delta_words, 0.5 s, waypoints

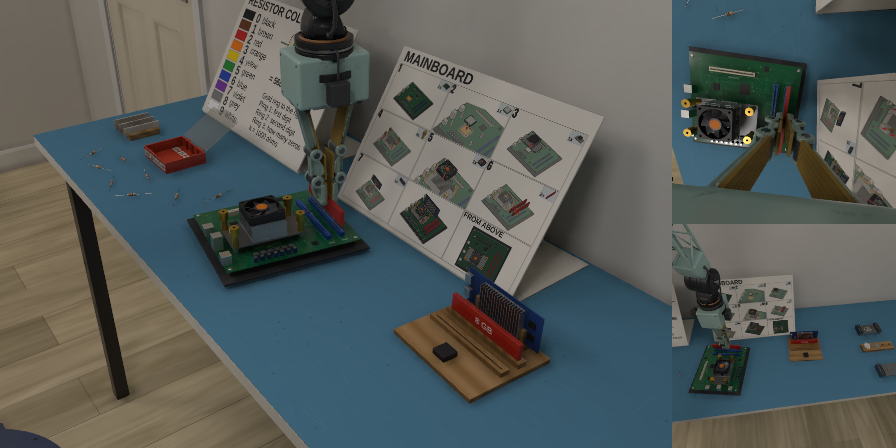R -19 554 1048, 0 100 1, 91 0 42, 5. Camera 632, 0 51 86, 100 0 0

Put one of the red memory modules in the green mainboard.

R left 1 down 3 near 1 tipaway 0 close 5
